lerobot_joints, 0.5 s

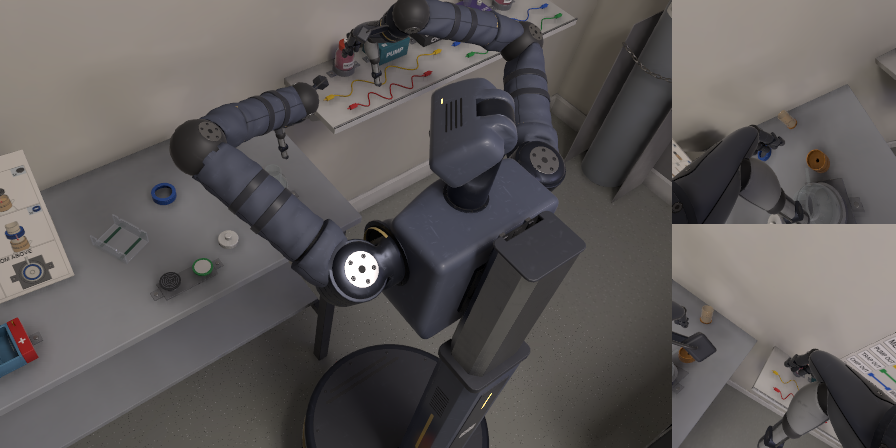R joints 105 40 -72 111 -104 99 -113, 511 -131 1132, 0 0 -100, 100 0 0, 96, tips 15 -12 123, 21 106 124, 4 106 125, -13 107 122, -28 104 102. L joints 119 27 -117 110 74 -77 105, 544 106 983, -1 1 -100, -94 -35 0, 96, tips 15 10 124, 21 -100 126, 4 -103 126, -13 -104 122, -28 -102 104. Torso joints 636. Base. Camera -382 665 2063, 47 -41 -78, -58 -81 8
{"right_j1.pos": 105.1, "right_j2.pos": 39.8, "right_j3.pos": -72.1, "right_j4.pos": 111.1, "right_j5.pos": -104.4, "right_j6.pos": 99.0, "right_j7.pos": -112.5, "right_grip.pos": 100, "right_thumb_x.pos": 15.0, "right_thumb_y.pos": -12.1, "right_thumb_z.pos": 123.1, "right_index_x.pos": 21.1, "right_index_y.pos": 105.7, "right_index_z.pos": 124.2, "right_middle_x.pos": 4.0, "right_middle_y.pos": 106.3, "right_middle_z.pos": 125.3, "right_ring_x.pos": -12.5, "right_ring_y.pos": 106.7, "right_ring_z.pos": 121.6, "right_little_x.pos": -28.1, "right_little_y.pos": 104.4, "right_little_z.pos": 102.2, "left_j1.pos": 119.5, "left_j2.pos": 26.8, "left_j3.pos": -117.3, "left_j4.pos": 110.0, "left_j5.pos": 73.5, "left_j6.pos": -76.8, "left_j7.pos": 104.9, "left_grip.pos": 100, "left_thumb_x.pos": 14.9, "left_thumb_y.pos": 10.0, "left_thumb_z.pos": 123.7, "left_index_x.pos": 20.8, "left_index_y.pos": -100.1, "left_index_z.pos": 126.0, "left_middle_x.pos": 4.0, "left_middle_y.pos": -103.4, "left_middle_z.pos": 125.6, "left_ring_x.pos": -12.5, "left_ring_y.pos": -104.4, "left_ring_z.pos": 121.7, "left_little_x.pos": -27.6, "left_little_y.pos": -101.9, "left_little_z.pos": 103.5, "t1.pos": 635.5, "forward.pos": 0.0, "left.pos": 0.0, "turn_left.pos": 0.0}

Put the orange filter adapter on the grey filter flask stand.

{"right_j1.pos": 105.1, "right_j2.pos": 39.8, "right_j3.pos": -72.1, "right_j4.pos": 111.1, "right_j5.pos": -104.4, "right_j6.pos": 99.1, "right_j7.pos": -112.5, "right_grip.pos": 100, "right_thumb_x.pos": 14.9, "right_thumb_y.pos": -12.0, "right_thumb_z.pos": 123.1, "right_index_x.pos": 21.1, "right_index_y.pos": 105.6, "right_index_z.pos": 124.2, "right_middle_x.pos": 3.9, "right_middle_y.pos": 106.3, "right_middle_z.pos": 125.3, "right_ring_x.pos": -12.6, "right_ring_y.pos": 106.7, "right_ring_z.pos": 121.6, "right_little_x.pos": -28.2, "right_little_y.pos": 104.3, "right_little_z.pos": 102.2, "left_j1.pos": 114.4, "left_j2.pos": 39.7, "left_j3.pos": -117.7, "left_j4.pos": 106.5, "left_j5.pos": 79.1, "left_j6.pos": -44.4, "left_j7.pos": 45.1, "left_grip.pos": 100, "left_thumb_x.pos": 15.0, "left_thumb_y.pos": 9.5, "left_thumb_z.pos": 123.7, "left_index_x.pos": 21.0, "left_index_y.pos": -103.6, "left_index_z.pos": 124.7, "left_middle_x.pos": 4.1, "left_middle_y.pos": -103.6, "left_middle_z.pos": 125.6, "left_ring_x.pos": -12.5, "left_ring_y.pos": -103.8, "left_ring_z.pos": 121.1, "left_little_x.pos": -27.6, "left_little_y.pos": -103.2, "left_little_z.pos": 102.9, "t1.pos": 635.7, "forward.pos": 0.1, "left.pos": 0.0, "turn_left.pos": 0.0}
